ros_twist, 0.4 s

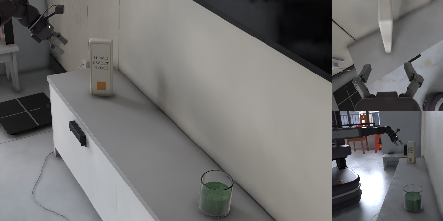R 356 603 521, 69 20 -70, 28 -96 0, 70. Camera 1039 -807 1237, -20 83 -52, 96 26 5

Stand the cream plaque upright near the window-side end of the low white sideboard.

finished: true
